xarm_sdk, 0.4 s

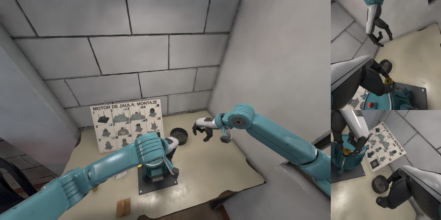R 469 -188 987, 0 1 -100, 75 66 0, 23, tips 15 20 124, 15 73 126, 6 43 74. L 384 -36 966, 0 0 -100, -83 55 0, 11, tips 16 -28 124, 16 -64 126, 7 -44 66. Base. Camera 135 -3 1432, 77 -3 -63, -4 -100 0
right.set_servo_cartesian([468.6, -188.5, 986.7, 179.9, -0.4, 131.2])
right.set_gripper_position(204)
right.move_thumb(14.9, 20.2, 124.1)
right.move_index(15.4, 73.3, 125.6)
right.move_middle(5.9, 43.3, 74.0)
left.set_servo_cartesian([384.0, -35.9, 966.2, -179.8, 0.2, -123.7])
left.set_gripper_position(93)
left.move_thumb(15.5, -28.4, 124.5)
left.move_index(15.6, -63.5, 125.5)
left.move_middle(6.6, -44.4, 66.0)
base.move(0.0, 0.0, 0.0)

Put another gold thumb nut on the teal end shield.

right.set_servo_cartesian([468.7, -188.7, 986.6, 179.9, -0.4, 131.2])
right.set_gripper_position(203)
right.move_thumb(15.0, 20.0, 124.1)
right.move_index(15.3, 73.3, 125.6)
right.move_middle(5.8, 43.3, 74.2)
left.set_servo_cartesian([384.0, -35.8, 959.2, -179.8, 0.2, -123.7])
left.set_gripper_position(0)
left.move_thumb(15.5, -33.0, 123.4)
left.move_index(15.4, -58.0, 124.2)
left.move_middle(6.6, -44.4, 66.2)
base.move(0.0, -0.1, 0.0)
